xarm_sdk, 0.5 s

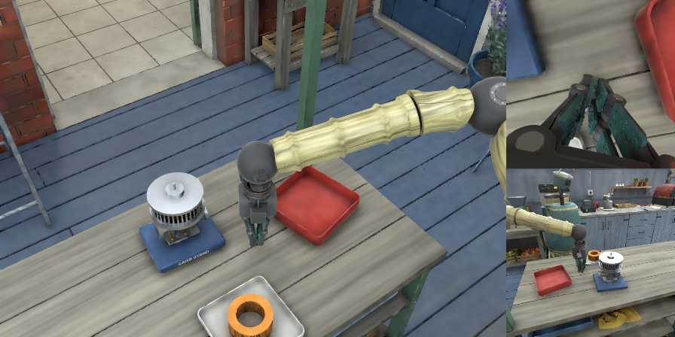R 768 -152 828, 0 1 -100, -72 -70 -1, 6. Base. Camera 277 428 1808, 46 -53 -71, -75 -66 0
arm.set_servo_cartesian([768.4, -152.5, 828.1, -179.5, 0.2, -45.7])
arm.set_gripper_position(48)
base.move(0.0, 0.0, 0.0)

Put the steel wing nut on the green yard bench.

arm.set_servo_cartesian([768.4, -152.7, 802.0, -179.5, 0.2, -45.7])
arm.set_gripper_position(4)
base.move(0.2, 0.0, 0.0)
